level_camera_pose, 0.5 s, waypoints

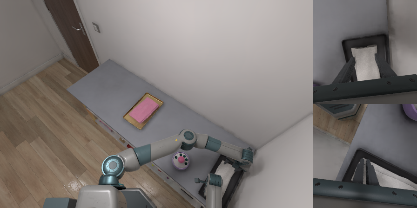R 312 1236 143, 5 100 -5, 35 3 94, 8. L 497 1201 286, 3 100 4, 77 0 -63, 66. Base. Camera 1283, -1 83 56, 100 1 0
R578809286505600495535503594008 L624800322503600504577500437066 B500500500

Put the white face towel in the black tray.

R579808285512599491498509600016
